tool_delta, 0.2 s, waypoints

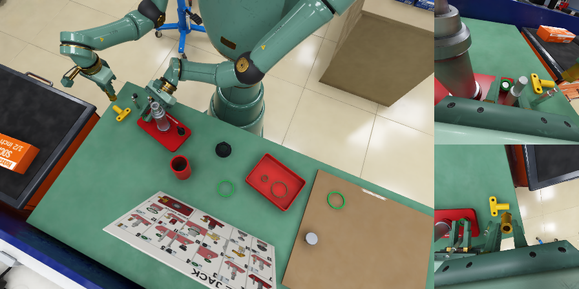R -380 734 498, 0 100 0, -88 0 47, 23. L -258 805 433, -61 46 -65, -73 0 69, 24. Base. Camera 853, 1 93 37, 100 -1 0

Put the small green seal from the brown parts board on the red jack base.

R500500500500500500477 L497500501500498500494
